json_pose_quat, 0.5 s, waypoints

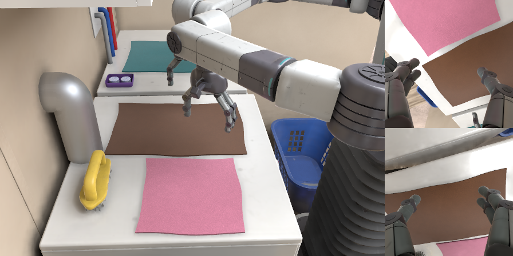R 643 -228 89, -1 0 -100, -98 20 1, 106, tips 0 -62 146, 12 61 147, -12 61 147. L 600 20 126, -1 0 -100, 86 -52 -1, 106, tips 0 62 146, 12 -61 147, -12 -61 147. Camera 663 720 631, -2 -79 -61, -100 3 0
{"right": {"position": [0.643, -0.228, 0.089], "rotation": [0.004, 0.634, -0.773, -0.003], "gripper": 0.106, "thumb": [0.000, -0.062, 0.146], "index": [0.012, 0.061, 0.147], "middle": [-0.012, 0.061, 0.147]}, "left": {"position": [0.600, 0.020, 0.126], "rotation": [0.004, -0.871, -0.491, 0.006], "gripper": 0.106, "thumb": [0.000, 0.062, 0.146], "index": [0.012, -0.061, 0.147], "middle": [-0.012, -0.061, 0.147]}}

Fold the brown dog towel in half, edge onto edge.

{"right": {"position": [0.677, -0.201, 0.073], "rotation": [0.004, 0.697, -0.717, -0.004], "thumb": [0.000, -0.063, 0.146], "index": [0.012, 0.061, 0.146], "middle": [-0.012, 0.061, 0.146]}, "left": {"position": [0.673, -0.014, 0.076], "rotation": [0.002, -0.732, -0.682, 0.002]}}
